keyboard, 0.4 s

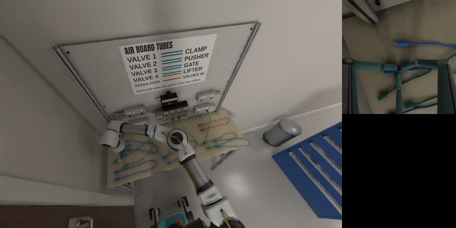R -333 887 319, -4 99 13, 88 9 -47, 10, tips 0 -12 168, 10 6 168, -10 5 167. Base. Head -16 53. Camera 868, 0 80 59, 100 0 0

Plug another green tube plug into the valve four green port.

> a22 f1 s9
